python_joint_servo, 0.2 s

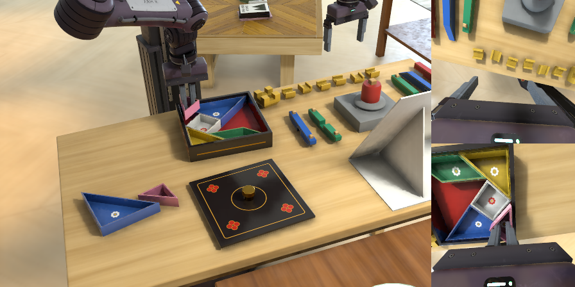R joints 71 18 -120 123 -69 -35 26, 201 -62 858, 0 0 -100, -23 -97 0, 11. L joints 82 114 -118 123 -58 -16 94, 204 449 903, 0 0 -100, 0 -100 0, 110. Torso joints 831. Base. Camera 1267 -450 1557, -74 32 -60, 44 90 -7
right.servo_j([1.233, 0.319, -2.091, 2.145, -1.200, -0.605, 0.462])
right.gripper.move(0.011)
left.servo_j([1.435, 1.990, -2.059, 2.153, -1.014, -0.274, 1.642])
left.gripper.move(0.110)
torso.move(0.831)
base.move(0.000, 0.000, 0.000)

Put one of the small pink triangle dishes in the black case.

right.servo_j([1.229, 0.325, -2.098, 2.138, -1.188, -0.610, 0.446])
right.gripper.move(0.013)
